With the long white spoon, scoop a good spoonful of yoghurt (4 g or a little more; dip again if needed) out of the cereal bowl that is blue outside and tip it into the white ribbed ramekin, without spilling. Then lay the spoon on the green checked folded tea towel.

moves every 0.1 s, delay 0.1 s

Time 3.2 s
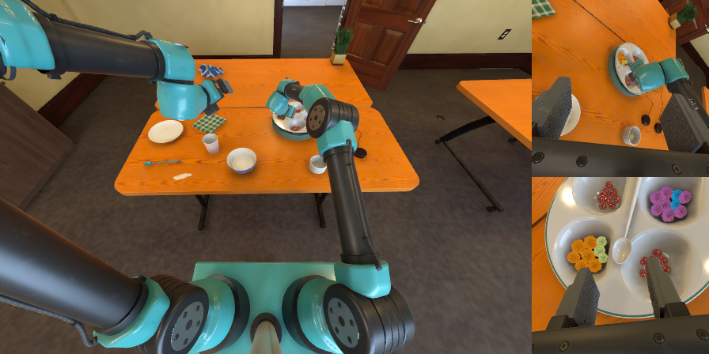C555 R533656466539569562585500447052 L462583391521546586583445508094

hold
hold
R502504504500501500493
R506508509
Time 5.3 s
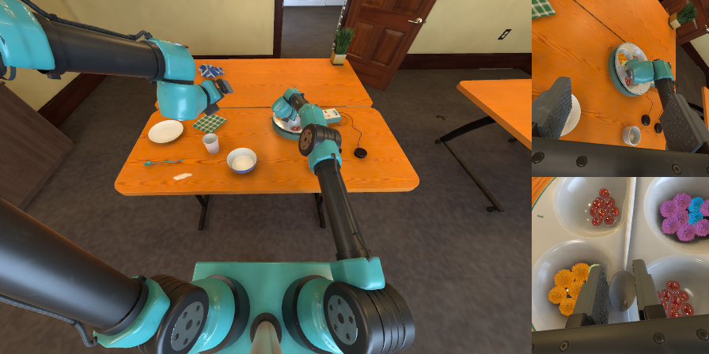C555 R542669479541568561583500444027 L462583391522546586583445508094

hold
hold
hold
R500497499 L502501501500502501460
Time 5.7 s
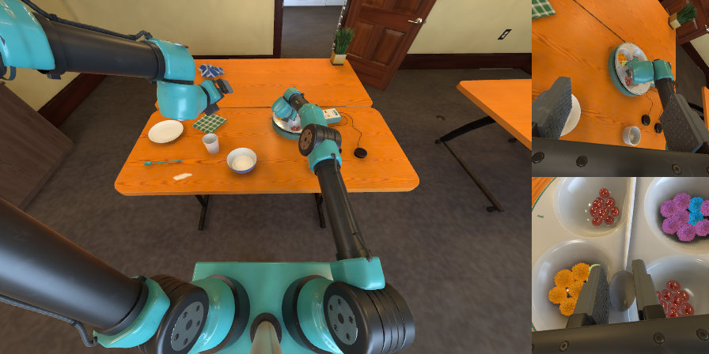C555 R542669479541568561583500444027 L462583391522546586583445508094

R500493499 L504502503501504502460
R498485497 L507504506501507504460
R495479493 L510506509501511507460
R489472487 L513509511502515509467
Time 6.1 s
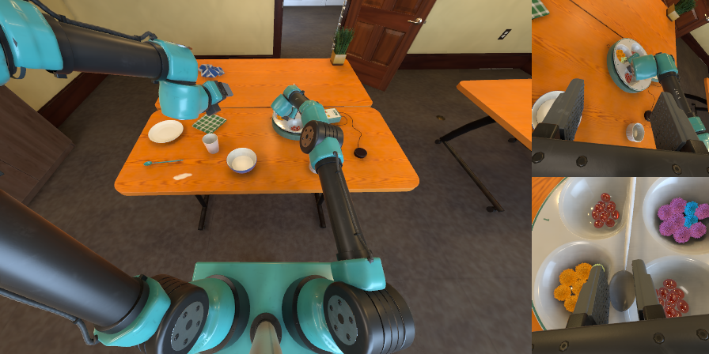C555 R541665478541568561583500444027 L464584393526546585586449501066

R485468482500498499500 L515511513502518510500
R483468483503491498500 L516512512502519510500
R484474490505485496500 L516513512503519510500
R483479498508478495500 L516514510503520511500
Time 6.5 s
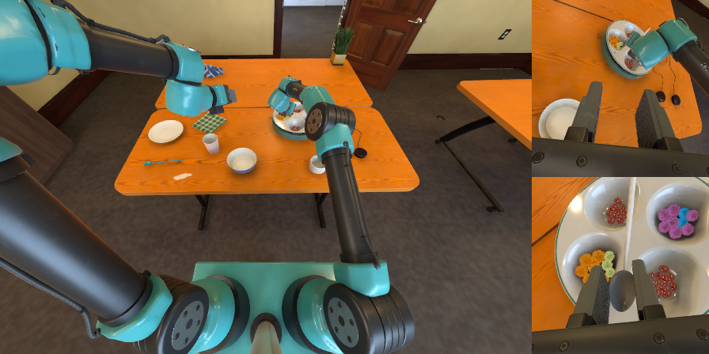C555 R535652471536565567588500452027 L470589398541548577590463476038

R482483504509472494500 L514515510502520511500
R482486503508470494500 L513516507502520511500
R479488498507469494500 L511519506502520510500
R477490491506468494500 L510519505502519510500
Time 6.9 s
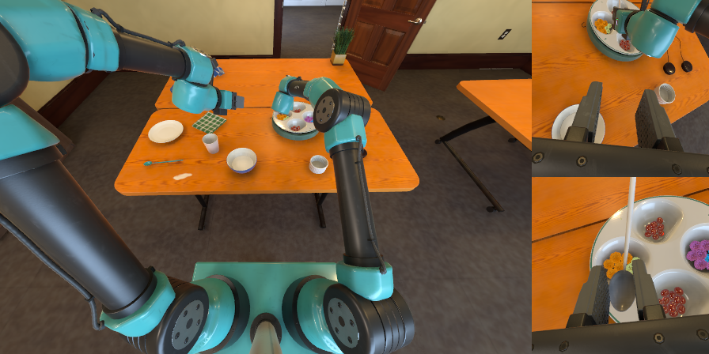C555 R527645472511554584599495491027 L477596402554554565583480448038

R476492485505468495500 L509520505501519510500
R476494478504468496500 L508520503501520510500
R476497472502468496500 L506522502501520510500
R477499465500468495500 L504522501501520510500
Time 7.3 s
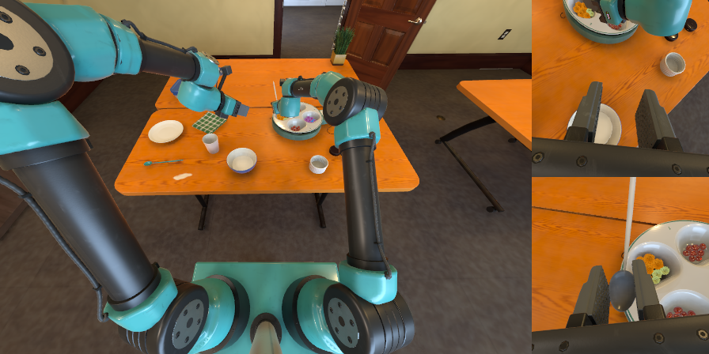C555 R516641464473548583592487537027 L480605404562562548566493425038

R479501460499468496500 L503523500500520509500
R482502454498468496500 L501523499500521509500
R486504449496468496500 L499524499499521510500
R490503444495468497500 L497524498499521510500
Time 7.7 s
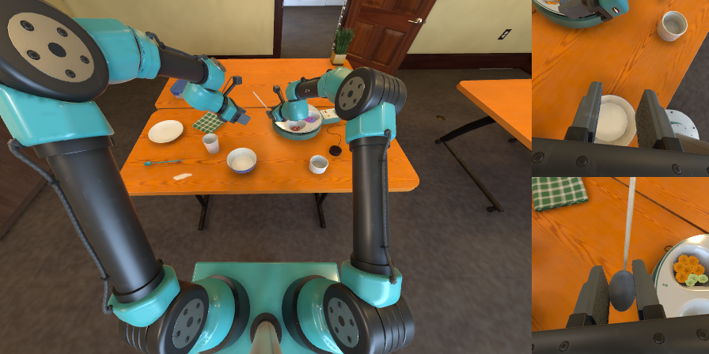C555 R507642446442552562564482575027 L481615404564571529540501409038

R494504441494468497500 L496525498499521509500
R499504439492469496500 L495524497499520508500
R503503438491469496500 L493523497498519508500
R507501440491471497500 L493520497498517507500
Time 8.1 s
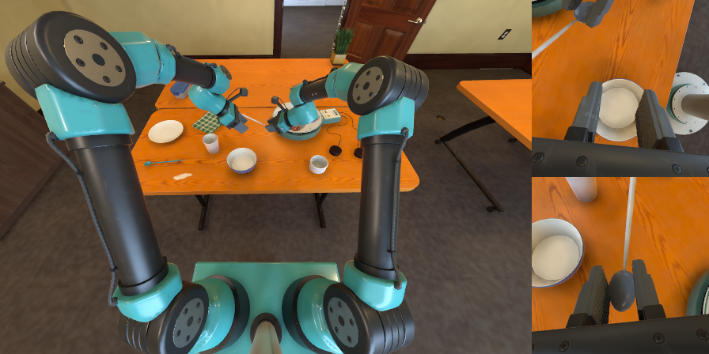C555 R505643421424560525523488597027 L479626403560580509511503401038

R509501445492475497500 L494516498498514506500
R508500460494482498500 L496510498499509504500
R505501476496489498500 L498507499499506503500
R502500490498494499500
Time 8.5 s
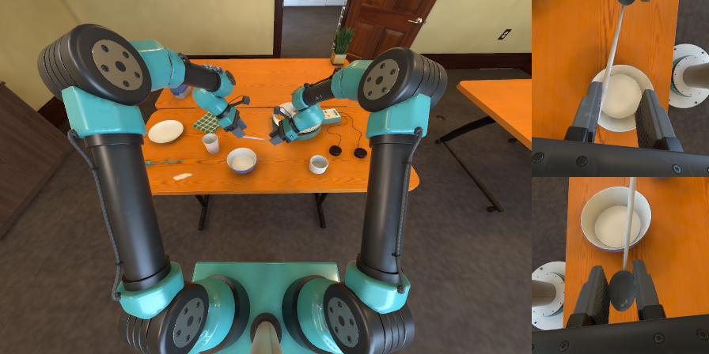C555 R509643400423564494491498600027 L477632402554584496492500400038

R500500497499498500500 L500501500
hold
hold
L502507500
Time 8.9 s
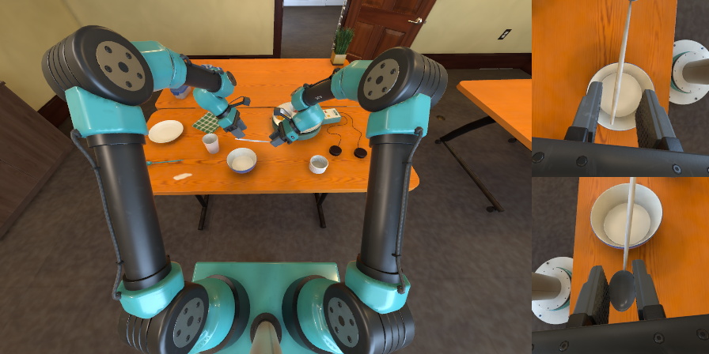C555 R509643398424564491487500599027 L477632402553585495491500400038

L505514501
L507519501
L507520500
L506516500
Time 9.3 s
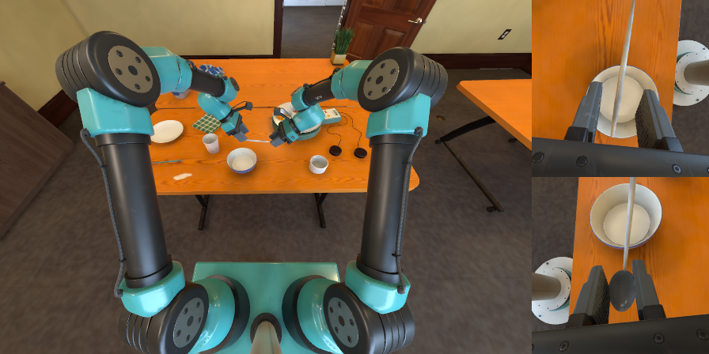C555 R509643398424564491488499599027 L479639402553585495491500400038

L504510500
hold
L500501500
hold
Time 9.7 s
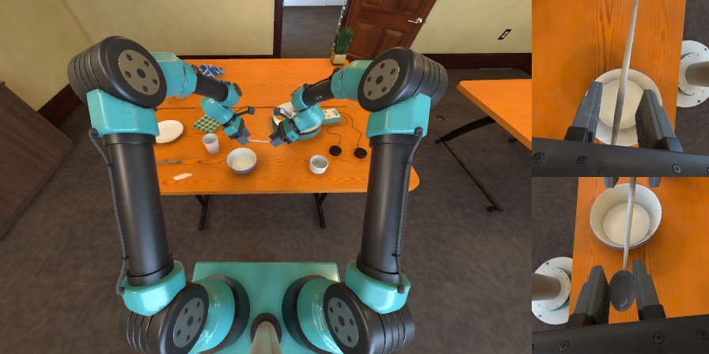C555 R509643398424564491488499599027 L480642402553585495491500400038

hold
L500500500500499501462
hold
L500500500500500500500
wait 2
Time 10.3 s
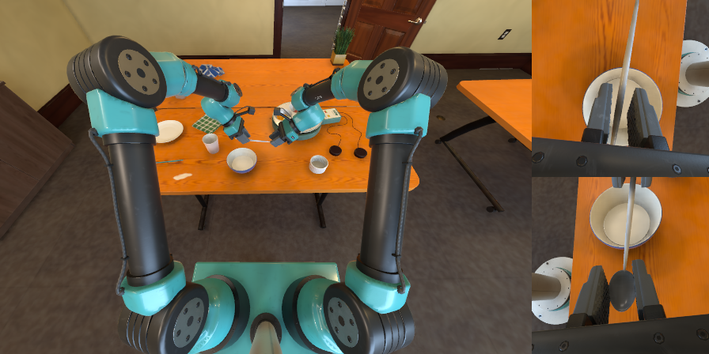C555 R509643398424564491488499599027 L480642402552585495491500400015

hold
hold
hold
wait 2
R500500500500500500530
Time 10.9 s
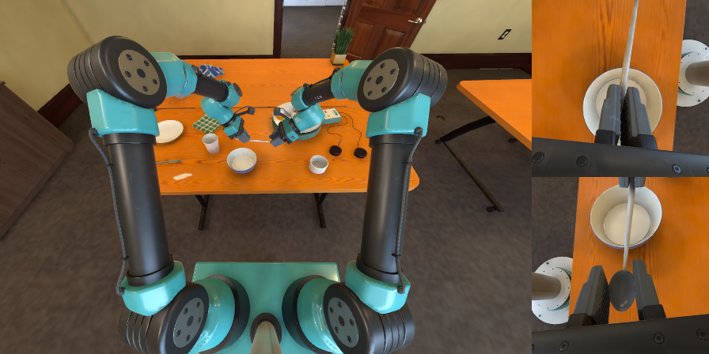C555 R509643398424564491487499599027 L480642402552585495491500400006

hold
hold
hold
hold
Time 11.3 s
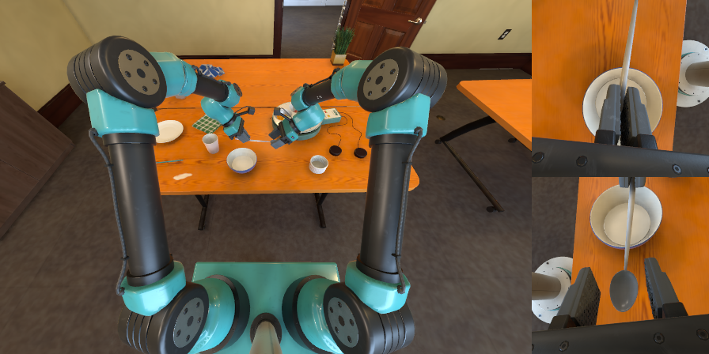C555 R509643398424564491487499599054 L480643402553585495491500400006

hold
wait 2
R504500501500500500537
R510500501
R520500502500501500500 L499500500
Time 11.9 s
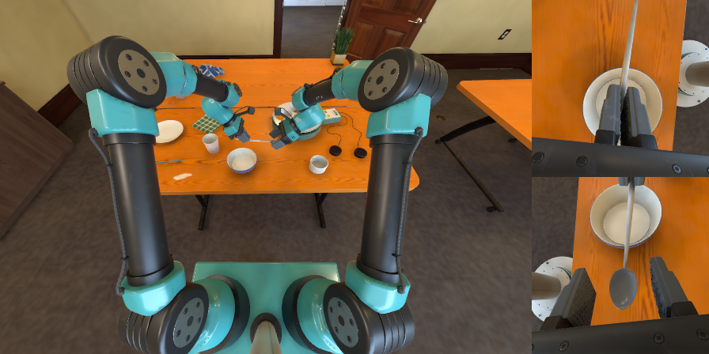C555 R510643399424564491487499599064 L480643402553585495491500400006

R529501502500502500500 L496500499500500501500
R538505501500504501500 L489499497500498505500
R542509499500507501500 L482499496500497508500
R546513498500510501500 L475499494500496512500
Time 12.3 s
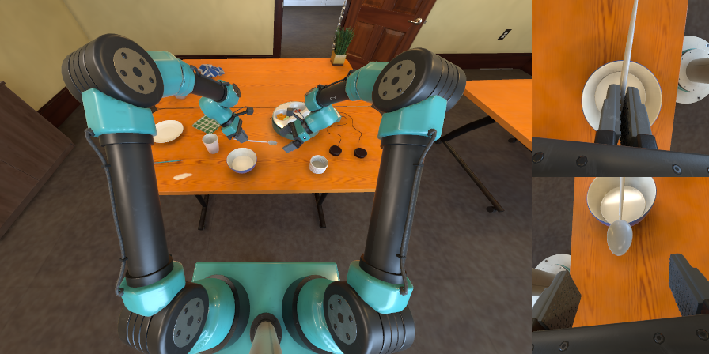C555 R524645399423564494492499600094 L477642402549587496493500400006

R548516496500511502500 L469500492500495514500
R549519495500512502500 L468499492500494515500
R550520494500513502500 L468500492500494516500
R550519495500513502500 L470500492500495516500
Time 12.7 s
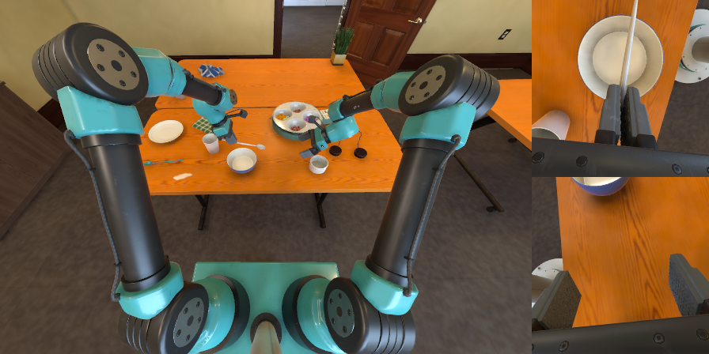C555 R545652397422561508509499600094 L464642399530595499501499400006

R550519494500513502500 L471501492500495515500
R549520494500513502500 L474504493500495514500
R545521495500512502500 L479508494500496512500
R539523495500510502500 L485514496499497509500
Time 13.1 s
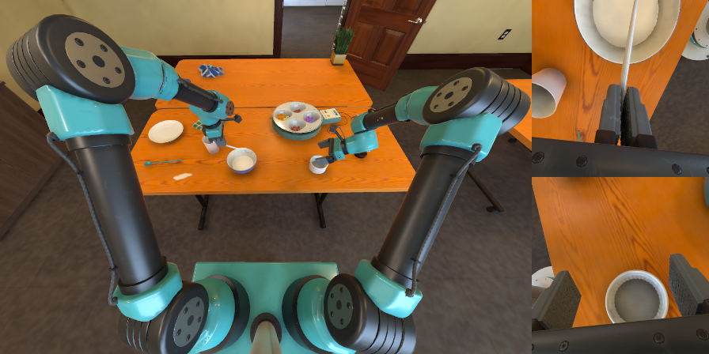C555 R566660395423559523529500596094 L452643395510600501509500400006

R531523496500508501500 L489517498499498507500
R521523497500505501500 L492519499499498506500
R511521497 L493518499500498505500
R506516498 L495513499500499504500
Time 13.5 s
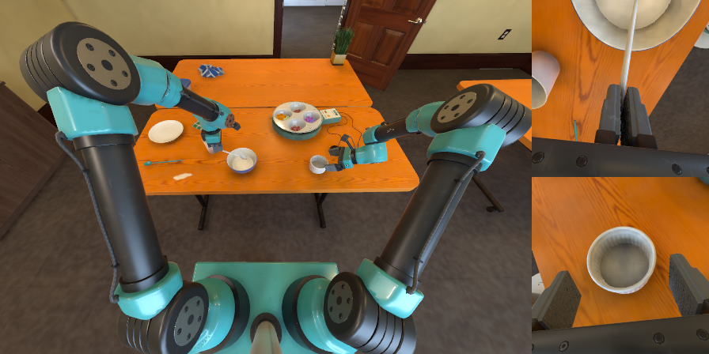C555 R578670393424557531538500593094 L448651395500600500513500401006

R503510499 L497508499
R501505500
L499501500
R500500500
